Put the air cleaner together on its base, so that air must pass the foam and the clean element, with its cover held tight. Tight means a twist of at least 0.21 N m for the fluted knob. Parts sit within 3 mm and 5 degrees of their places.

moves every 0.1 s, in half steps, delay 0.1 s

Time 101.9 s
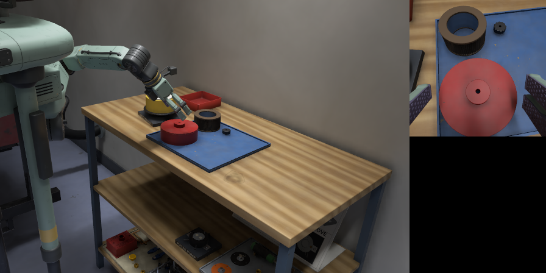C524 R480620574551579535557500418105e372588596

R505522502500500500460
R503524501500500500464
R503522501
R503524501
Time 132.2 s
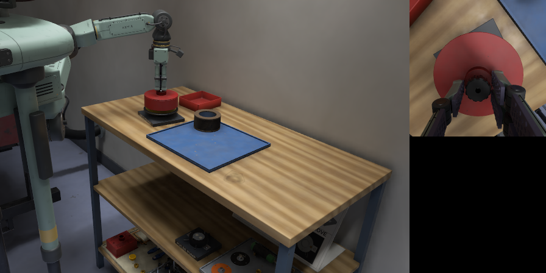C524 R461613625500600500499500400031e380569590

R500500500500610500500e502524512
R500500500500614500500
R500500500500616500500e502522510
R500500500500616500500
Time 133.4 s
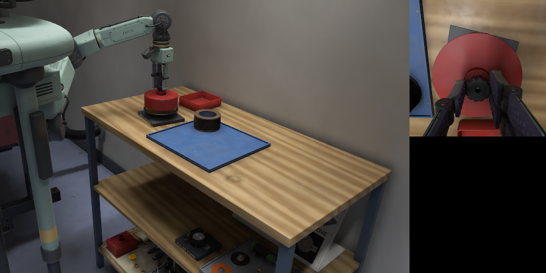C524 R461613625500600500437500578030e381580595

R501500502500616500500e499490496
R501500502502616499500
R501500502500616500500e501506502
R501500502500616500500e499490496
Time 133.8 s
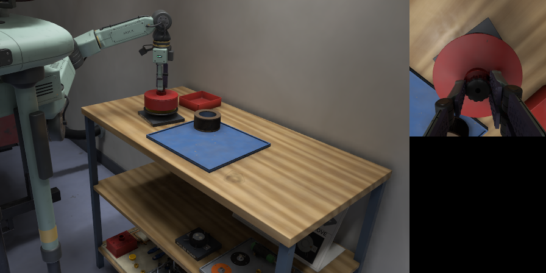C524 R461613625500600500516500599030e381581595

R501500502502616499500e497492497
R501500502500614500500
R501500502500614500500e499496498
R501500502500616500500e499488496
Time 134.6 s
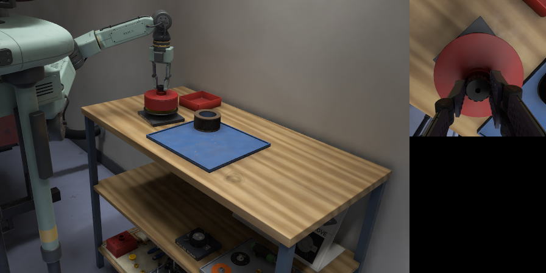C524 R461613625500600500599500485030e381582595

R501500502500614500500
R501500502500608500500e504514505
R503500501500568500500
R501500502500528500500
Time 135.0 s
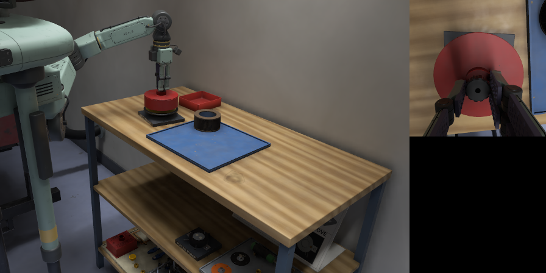C524 R461613625500600500550500413030e381582596

hold
hold
R500500500500494500515
R500500500500480500508
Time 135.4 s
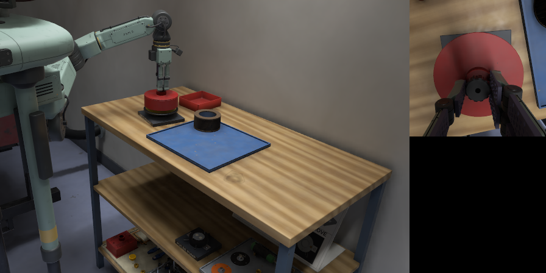C524 R461613625500600500546500411030e381583596

R500500500500440500500e496486495
R500500500500402500500
R500500500500380500500e495480493
R500500500500376500500
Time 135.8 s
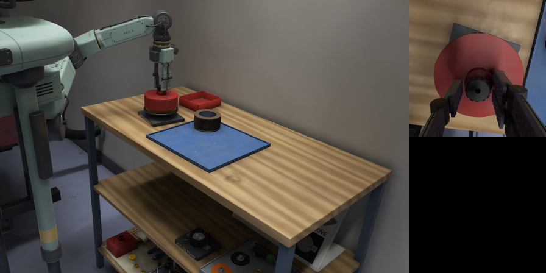C524 R461613625500600500583500444038e381581595

R500500500500376500500e494476489
R502500499502374499500
R500498500502376499500e496472489
R500500500499376498500e495470487
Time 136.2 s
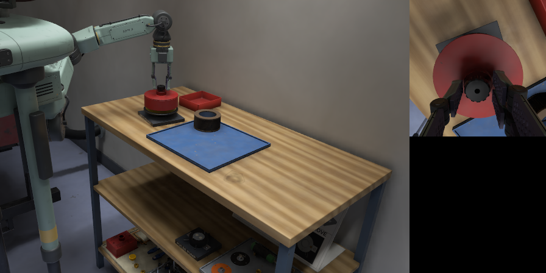C524 R461613625500600500598500520038e380576593

R498500501499376498500
R498500501500374500500
R500498500500376500500e501492497
R502500499500376500500
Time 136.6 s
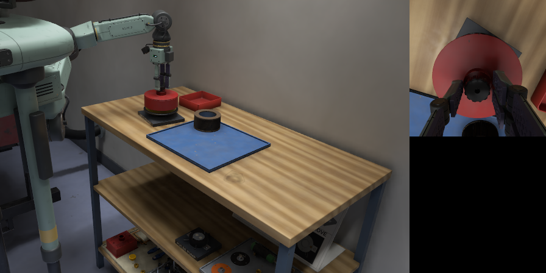C524 R461613625500600500535500594038e379571591

R502500499500376500500e501504502
R500500500500376500500
R500500500500378500500e498504501
R498500501500376500500
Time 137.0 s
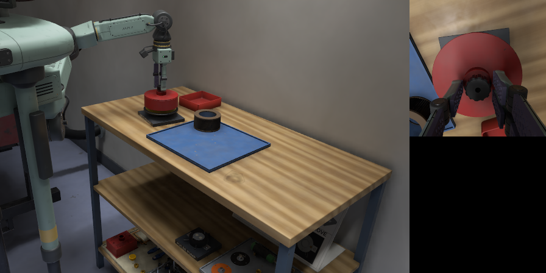C524 R461613625500600500449500586038e380571591

R500500500499374498500e498500501
R500500500500374500500e498502501
R500500500500374500500
R500500500500374500500e501504502
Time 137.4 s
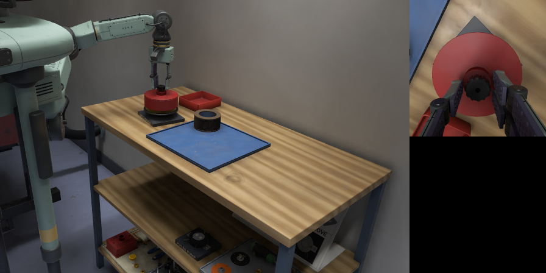C524 R461613625500600500401500513038e380571591

R500500500500378500500
R500502500500378500500e501504502
R500500500502374499500
R500500500500376500500
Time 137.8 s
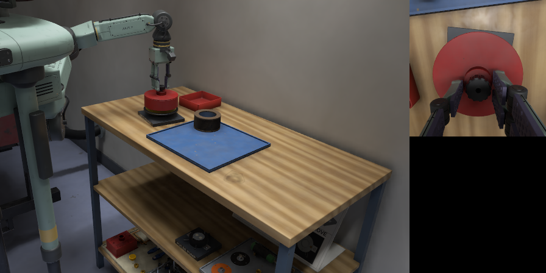C524 R461613625500600500428500431038e380571591

R500498500500378500500
R500500500500384500500e501472485
R500500500500426500500
R500498500500470500500
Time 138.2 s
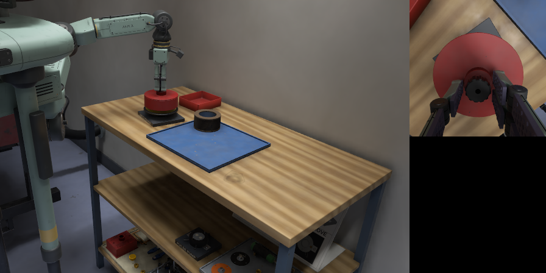C524 R461613625500600500496500400038e380567589

hold
hold
R500500500502506499483
R500502500500518500500
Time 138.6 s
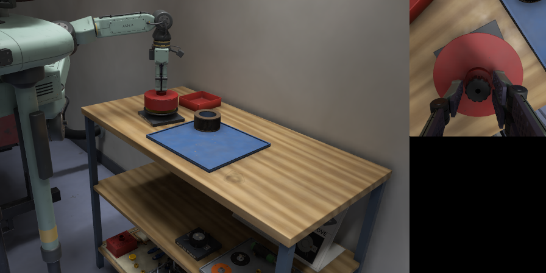C524 R461613625500600500509500400038e380566588

R500502500500554500500
R500500500500592500500e498522511
R500500500500614500500
R500500500500614500500e500526513
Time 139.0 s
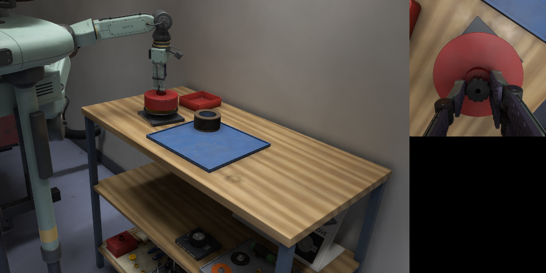C524 R461613625500600500463500407030e380569590

R500500500500616500500
R500500500500616500500e502524512
R501500502500618500500
R501500502500618500500e503522509
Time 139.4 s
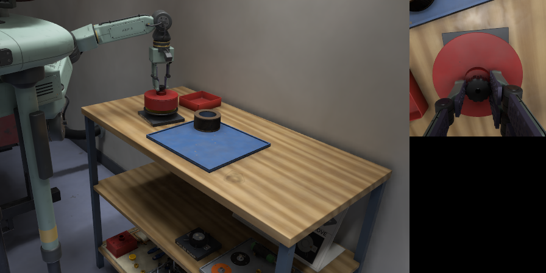C524 R461613625500600500411500455030e380575592

R501500502500616500500
R501500502500616500500e505520509
R501500502500616500500
R501500502500616500500e506516506
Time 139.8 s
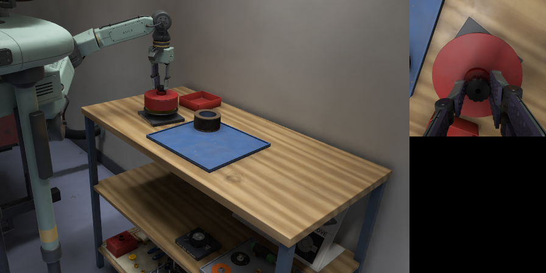C524 R461613625500600500411500546030e380579595

R501500502500614500500e501494497
R501500502500614500500e499490496
R501500502500614500500
R501500502500616500500e503500501
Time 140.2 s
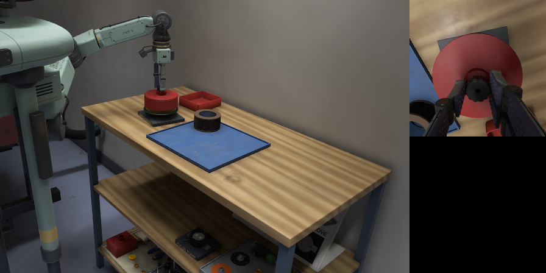C524 R461613625500600500474500597030e381580595

R501500502500616500500e499490496
R503500501500614500500
R503500501500616500500e503506501
R503500501500618500500e499492496
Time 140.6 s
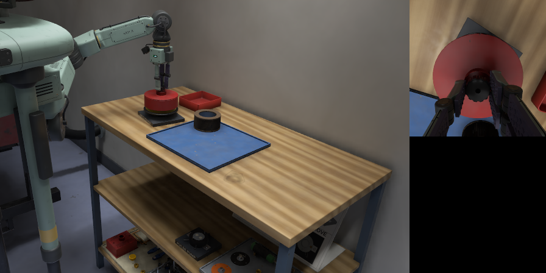C524 R461613625500600500554500584030e381581595

R503500501500616500500e499494498
R501500502500616500500
R503500501500616500500e500502500
R502500499500614500500e499488496
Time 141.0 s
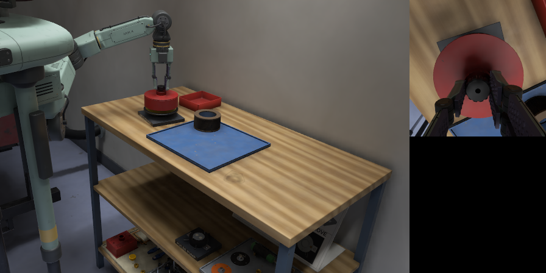C524 R461613625500600500599500515030e381582595

R502500499500616500500e502496499
R502500499500616500500
R500500500500614500500e506516506
R500500500500610500500
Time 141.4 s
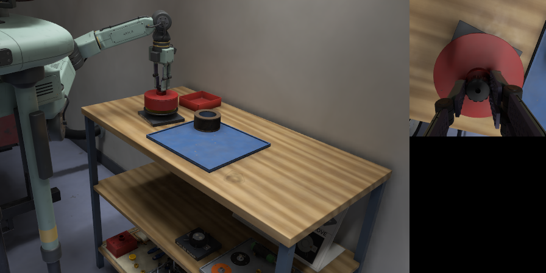C524 R461613625500600500578500437030e381582595

R500500500500570500500
R500500500500528500500
hold
hold
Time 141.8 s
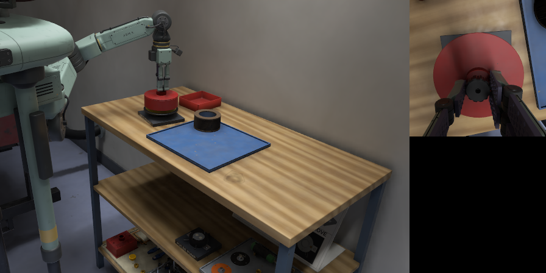C524 R461613625500600500546500411030e382585596

R500500500500494500515
R500500500500482500508
R500500500500442500500e499486496
R500500500500402500500
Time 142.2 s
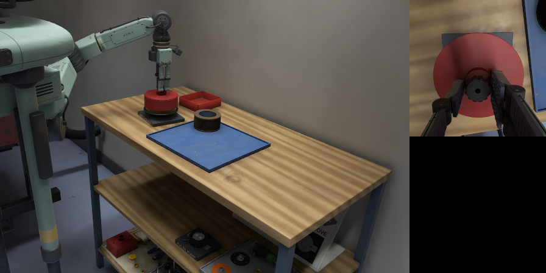C524 R461613625500600500554500416038e382585596

R500498500500378500500e495476491
R500500500500374500500
R500500500500376500500e495476491
R500500500500376500500
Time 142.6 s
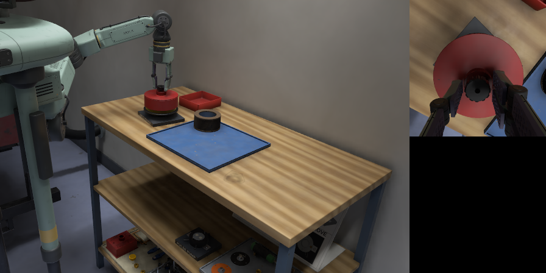C524 R461613625500600500599500485038e381580595

R500498500500374500500e494474489
R500500500499376498500e493472488
R500500500499378498500
R500500500500376500500e498474488
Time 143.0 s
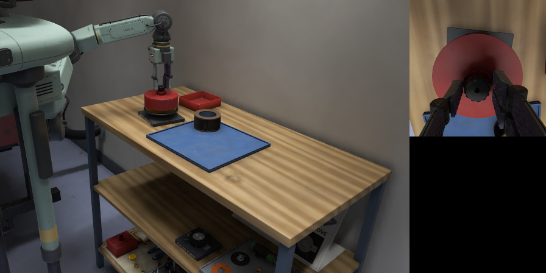C524 R461613625500600500573500568038e380575593

R500500500500374500500
R500500500500376500500e499492496
R500500500500376500500
R500500500500378500500e501504502
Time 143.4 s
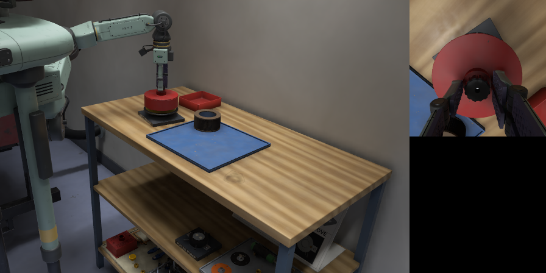C524 R461613625500600500491500600038e379571591

R500498500500374500500
R500500500500374500500e501504502
R500500500500378500500
R500502500500378500500e499500498
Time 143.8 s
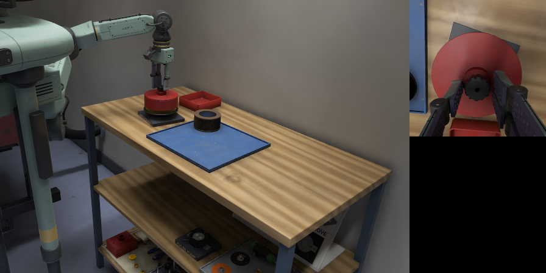C524 R461613625500600500417500556038e380571591

R500500500500374500500e498504501
R500500500500374500500
R500500500500376500500e500500500
R500500500500376500500
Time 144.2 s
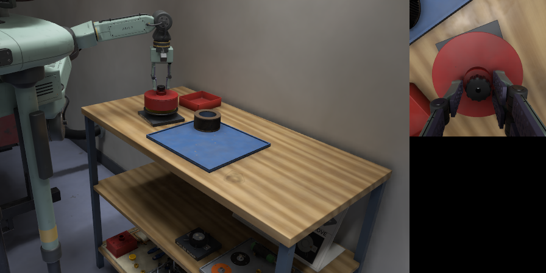C524 R461613625500600500405500469038e380571591

R500500500500376500500e499506503
R500498500502376499500
R500500500500376500500
R500500500500384500500
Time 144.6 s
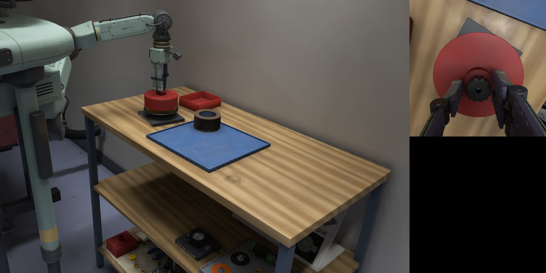C524 R461613625500600500454500411038e380571591

R500500500500426500500
hold
hold
R500500500500500500500
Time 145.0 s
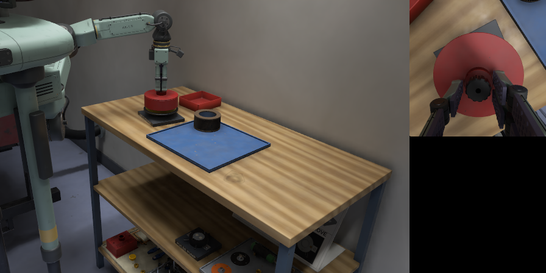C524 R461613625500600500509500400038e380569590

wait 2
R500500500500506500483
R500500500500516500500
R500500500500554500500
R500500500500592500500e499520509
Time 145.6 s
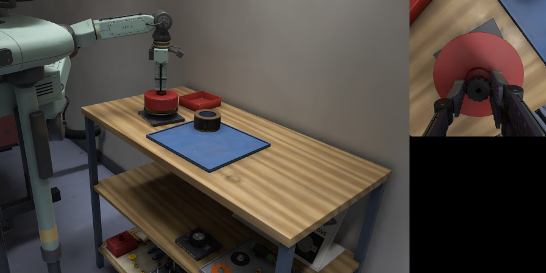C524 R461613625500600500504500400032e380569590

R500500500500612500500
R500500500500616500500e500524511
R500500500500614500500
R500500500500616500500e502522510
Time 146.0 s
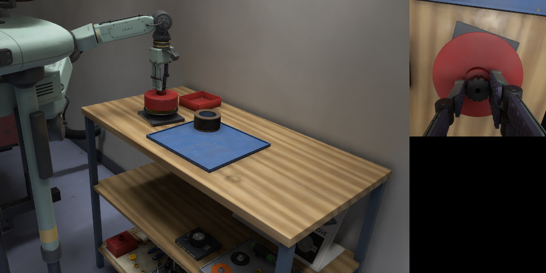C524 R461613625500600500428500431030e380574592

R500500500500614500500
R501500502500616500500e503520508
R501500502500614500500
R501500502500616500500e505520507
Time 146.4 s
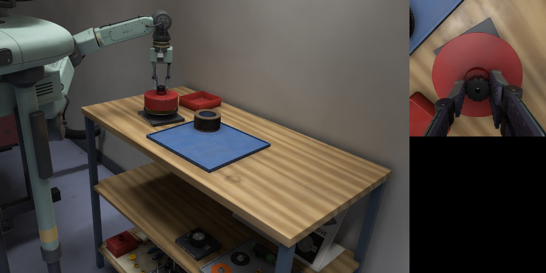C524 R461613625500600500400500506030e380579594

R501500502500616500500e504512505
R501500502500616500500e499494498
R501500502500616500500e499494498
R501500502500616500500
